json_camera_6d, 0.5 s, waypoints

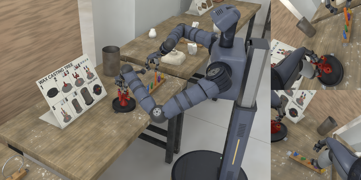R 109 -134 1926, 0 85 53, -84 -29 46, 31, tips 15 24 124, 23 70 126, 6 69 125, -10 40 66, -22 39 60. L -68 -1 1806, -5 83 55, 25 54 -80, 30, tips 15 -24 124, 24 -69 126, 6 -70 125, -10 -41 66, -22 -40 59. Base. Camera 1887, 0 -84 -54
{"right": {"position": [0.109, -0.134, 1.926], "rotation": [-0.541, 0.447, -0.713, -0.841, -0.289, 0.457], "gripper": 0.031, "thumb": [0.015, 0.024, 0.124], "index": [0.023, 0.070, 0.126], "middle": [0.006, 0.069, 0.125], "ring": [-0.010, 0.040, 0.066], "little": [-0.022, 0.039, 0.060]}, "left": {"position": [-0.068, -0.001, 1.806], "rotation": [0.966, -0.101, 0.238, 0.254, 0.542, -0.801], "gripper": 0.030, "thumb": [0.015, -0.024, 0.124], "index": [0.024, -0.069, 0.126], "middle": [0.006, -0.070, 0.125], "ring": [-0.010, -0.041, 0.066], "little": [-0.022, -0.040, 0.059]}, "base": [0.000, 0.000, 0.000]}

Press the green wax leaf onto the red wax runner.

{"right": {"position": [0.109, -0.134, 1.926], "rotation": [-0.541, 0.447, -0.713, -0.841, -0.289, 0.457], "gripper": 0.031, "thumb": [0.015, 0.024, 0.124], "index": [0.023, 0.069, 0.126], "middle": [0.006, 0.070, 0.126], "ring": [-0.010, 0.040, 0.066], "little": [-0.021, 0.039, 0.060]}, "left": {"position": [-0.067, -0.025, 1.791], "rotation": [0.966, -0.101, 0.237, 0.254, 0.541, -0.802], "gripper": 0.030, "thumb": [0.015, -0.024, 0.124], "index": [0.024, -0.069, 0.126], "middle": [0.006, -0.070, 0.125], "ring": [-0.010, -0.041, 0.066], "little": [-0.021, -0.039, 0.060]}, "base": [0.000, 0.000, 0.000]}
